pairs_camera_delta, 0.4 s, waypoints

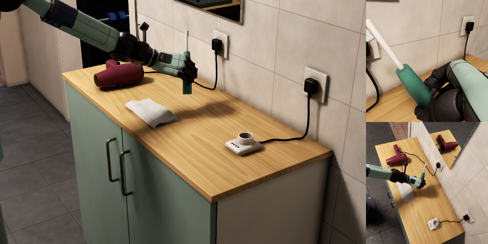R 13 -157 1702, 45 46 77, 88 -6 -48, 22, tips 17 28 124, 22 64 125, 4 66 125, -12 62 121, -28 62 109. Camera 731, -1 -90 -44

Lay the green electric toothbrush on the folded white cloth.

position x=-29 y=+17 z=-24 rotation rx=-23.9 ry=-13.9 rz=-3.9 grip=-15 thumb thumb_x=-1 thumb_y=+26 thumb_z=-9 index index_x=-1 index_y=-14 index_z=-4 middle middle_x=+0 middle_y=-7 middle_z=-2 ring ring_x=+0 ring_y=-4 ring_z=-1 little little_x=+0 little_y=+0 little_z=+0
